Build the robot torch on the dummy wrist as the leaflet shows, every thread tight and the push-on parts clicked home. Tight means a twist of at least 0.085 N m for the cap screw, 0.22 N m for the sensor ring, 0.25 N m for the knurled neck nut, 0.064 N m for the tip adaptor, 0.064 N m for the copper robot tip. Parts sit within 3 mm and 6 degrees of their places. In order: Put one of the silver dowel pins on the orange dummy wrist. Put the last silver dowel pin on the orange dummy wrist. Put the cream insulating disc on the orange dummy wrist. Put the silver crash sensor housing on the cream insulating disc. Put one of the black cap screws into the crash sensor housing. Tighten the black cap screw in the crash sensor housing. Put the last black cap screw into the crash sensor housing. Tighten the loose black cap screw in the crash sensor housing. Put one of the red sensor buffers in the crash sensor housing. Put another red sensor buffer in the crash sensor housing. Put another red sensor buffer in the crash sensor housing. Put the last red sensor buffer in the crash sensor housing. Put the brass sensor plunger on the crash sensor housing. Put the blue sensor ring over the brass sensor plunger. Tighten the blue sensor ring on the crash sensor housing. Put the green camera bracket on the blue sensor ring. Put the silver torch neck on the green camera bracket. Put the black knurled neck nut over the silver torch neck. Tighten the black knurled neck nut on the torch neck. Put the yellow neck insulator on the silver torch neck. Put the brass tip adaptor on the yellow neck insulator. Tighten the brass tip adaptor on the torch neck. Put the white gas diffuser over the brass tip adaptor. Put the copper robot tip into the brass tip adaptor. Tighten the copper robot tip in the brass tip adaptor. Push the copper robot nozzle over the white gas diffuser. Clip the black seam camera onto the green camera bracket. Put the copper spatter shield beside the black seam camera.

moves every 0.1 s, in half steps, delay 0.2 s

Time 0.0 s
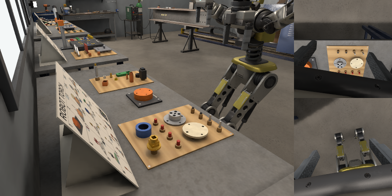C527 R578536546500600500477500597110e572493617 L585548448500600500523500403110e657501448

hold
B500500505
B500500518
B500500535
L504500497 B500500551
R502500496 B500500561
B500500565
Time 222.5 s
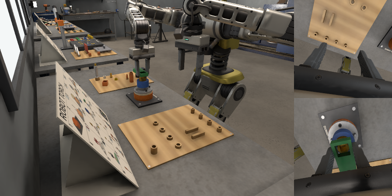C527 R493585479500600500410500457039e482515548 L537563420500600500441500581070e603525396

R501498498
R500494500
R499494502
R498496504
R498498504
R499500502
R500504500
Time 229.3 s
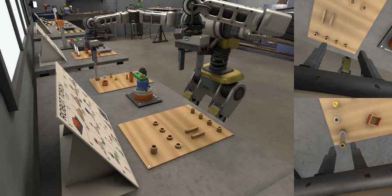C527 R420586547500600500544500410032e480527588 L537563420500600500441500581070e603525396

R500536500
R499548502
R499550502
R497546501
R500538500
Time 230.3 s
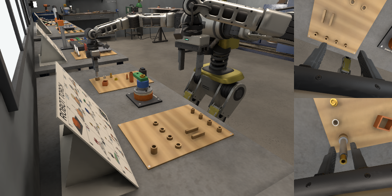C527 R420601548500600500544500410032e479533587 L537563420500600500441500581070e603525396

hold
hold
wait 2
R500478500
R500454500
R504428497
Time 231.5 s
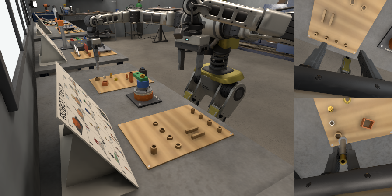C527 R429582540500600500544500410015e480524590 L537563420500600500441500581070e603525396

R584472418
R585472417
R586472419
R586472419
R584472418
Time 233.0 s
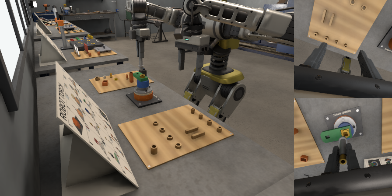C527 R493566479500600500543500410015e483510551 L537563420500600500441500581070e602525396

R500508500
hold
hold
hold
R500504500
R500508500
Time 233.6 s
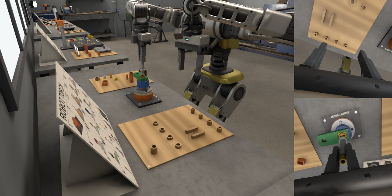C527 R493569479500600500543500410015e483511551 L537563420500600500441500581070e603525396

R500510500
R500510500
R500510500
R500512500
R502512501
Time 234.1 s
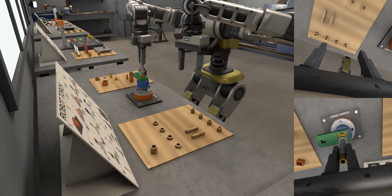C527 R493571479500600500543500410015e482513550 L537563420500600500441500581070e603525396

R502510501
R500510500
R500510500
R500508500
hold
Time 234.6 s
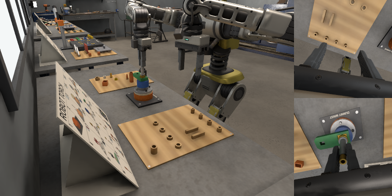C527 R493575479500600500543500410015e482514550 L537563420500600500441500581070e603525396

hold
R500502500502498501515
hold
R500500500500500500500
hold
R500500500
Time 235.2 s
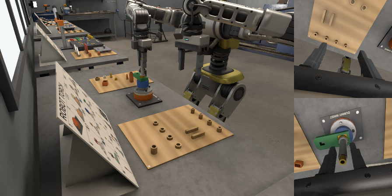C527 R493575479500600500544501410030e482514550 L537563420500600500441500581070e603525396

hold
hold
R500480500
R500456500
R500430500
R499418506500496500526
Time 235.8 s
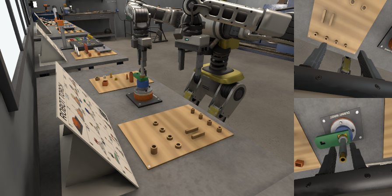C527 R493570479500600500544500410030e483512550 L537563420500600500441500581070e603525396

R496434532500474500500
R494464565500450500500
R490496593500430500500
R488516608500416500500e487520607
R486524616502410501500
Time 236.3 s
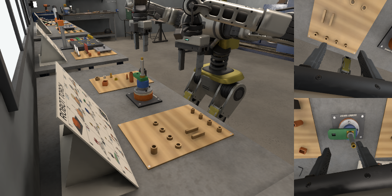C527 R492557492500600499571500430056e481508563 L537563420500600500441500581070e603525396

R488524617502410501500
R488524617501410498500
R488524617501410498500
R488526617503410499500
R489526615502410501500
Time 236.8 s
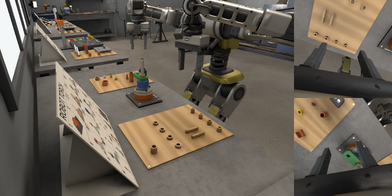C527 R488564524500600499600500508056e483518596 L537563420500600500441500581070e603525396

R488528612502408501500e562534607
R489534606503412499500e569528598
R491556586501430498500
R493578562500452500500
R495600534502474501500
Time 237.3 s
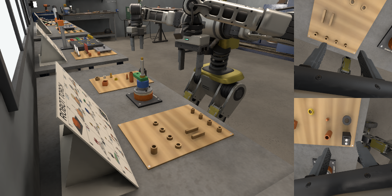C527 R485574552500600499564501576056e500528623 L537563420500600500441500581070e603525396

R498610512
R501604503
R500590500500500500500
R500568500
R500544500
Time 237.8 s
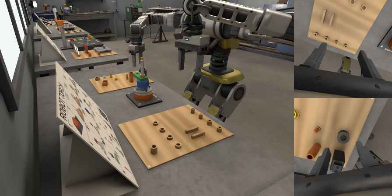C527 R484601557500600500555500584056e503535626 L537563420500600500441500581070e603525396

R501522498
hold
hold
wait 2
R499512502500504500500
R498524504500506500500
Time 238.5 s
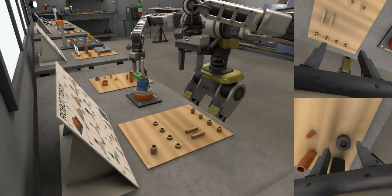C527 R485607557500600500555500584056e502536625 L537563420500600500441500581070e603525396

R498526504500506500500
R499522502500504500500
R499514502
R500504500500502500500
hold
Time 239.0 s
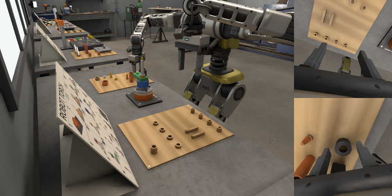C527 R484613558500600500559500581056e502537625 L537563420500600500441500581070e603525396

hold
R500500500500500500460
R500500500500500500460
R500500500500500500462
hold
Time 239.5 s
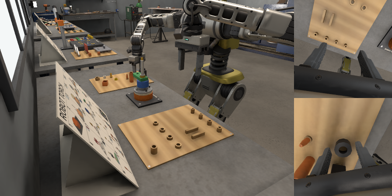C527 R484613558500600500559500581035e502537625 L537563420500600500441500581070e603525396

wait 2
R500478500
R500454500
R500426496
R501406487500496500500
R505402462500474500500e474474477 Le500502500
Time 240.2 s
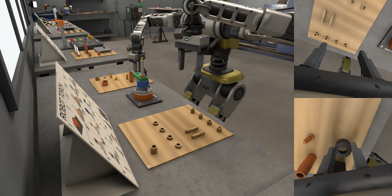C527 R484606557500600500559500581035e503536626 L537563420500600500441500581070e603525396

R506410435501450498500e449468451
R508424411503434499500e429470422
R510438396500426500500
R511444389500424500500
R512446388500424500500
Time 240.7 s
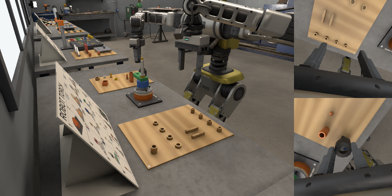C527 R486582541500600500523500597035e489528610 L537563420500600500441500581070e602526396

R514446389500424500500
R511446389498424499500
R511446389498424499500e481468385
R511446389500424500500e492466386
R513444390499424502500
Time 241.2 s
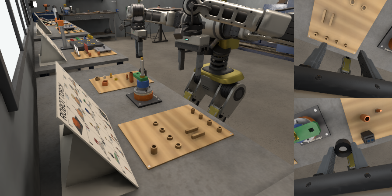C527 R489567511501600500452500588035e479520578 L537563420500600500441500581070e602526396

R512448392497426501500
R511466406498434499500
R507486426500446500500
R503512458499470502500
R501530487
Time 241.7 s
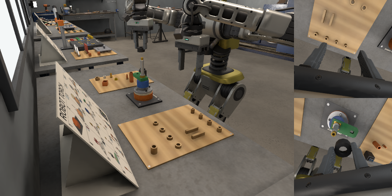C527 R493555483501600501408501539035e482515550 L537563420500600500441500581070e602525396

R500524500
R499508502
R499502502500500500500
hold
hold
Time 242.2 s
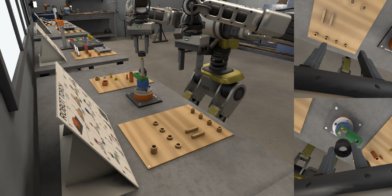C527 R493559479500600500405500531035e482517549 L537563420500600500441500581070e602526396

R500504500
R500510500
R500524500
R500536500
R500544500
R500548500
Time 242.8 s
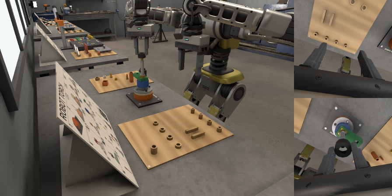C527 R493563479500600500405500531035e481520549 L537563420500600500441500581070e602526396

R500550500
R500548500
R500546500
R500542500
R500530500
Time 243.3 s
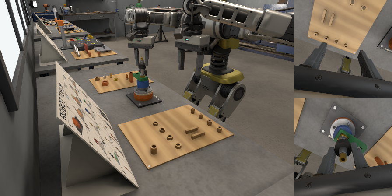C527 R493576479500600500405500531035e480527550 L537563420500600500441500581070e602526396

R500520500
R500514500
R500512500
R500508500
hold
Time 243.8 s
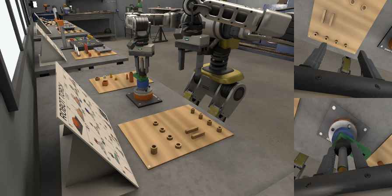C527 R493583479500600500405500531035e480530550 L537563420500600500441500581070e602526396

hold
R500502500500548500500
R499502502500596500500e500494500
R499502502500614500500
R500502500500616500500
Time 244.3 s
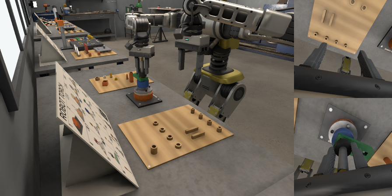C527 R493583479500600500421500562035e480529550 L537563420500600500441500581070e602525396

R500502500500616500500
R500502500500616500500
R500502500500616500500
R500502500500614500500e500492504
R500502500500614500500
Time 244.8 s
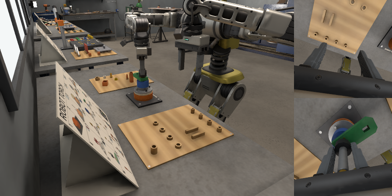C527 R493583479500600500519500598035e480529550 L537563420500600500441500581070e603525396

R500502500500616500500
R500502500500616500500
R500502500500616500500
R500502500500616500500
R500502500500614500500
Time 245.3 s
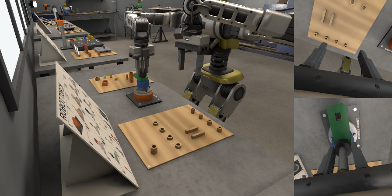C527 R493583479500600500596500529035e480527550 L537563420500600500441500581070e602526396

R500502500500614500500
R500502500500616500500
R500502500502616501500e502488496
R500502500502616501500
R499502502500616500500
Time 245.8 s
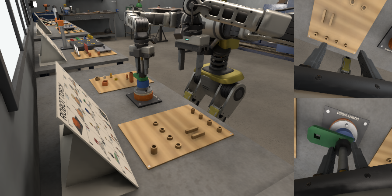C527 R493584479500600500570500428035e480526550 L537563420500600500441500581070e602526396

R499502502500614500500
R500502500500614500500
R500502500502616501500
R500502500502616501500
R499502502500608500500
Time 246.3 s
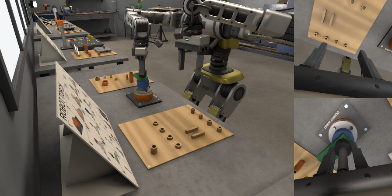C527 R493584479500600500469500405035e480524550 L537563420500600500441500581070e602526396

R499502502500566500500
R499502502500516500510
R499500502502456501500
R500500500500408500500
R501498498501388498500
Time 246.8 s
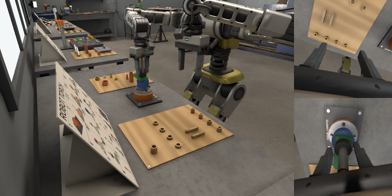C527 R493584479500600500437500423045e480524550 L537563420500600500441500581070e602526396

R500500500500384500500
R500500500500384500500
R500500500500386500500e500500500
R501500498500386500500
R500500500500384500500
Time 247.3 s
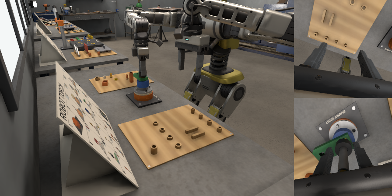C527 R493584479500600500538500408045e480525550 L537563420500600500441500581070e602525396

R500500500500384500500
R500500500500386500500
R500500500500386500500
R500500500500384500500
R500500500500384500500
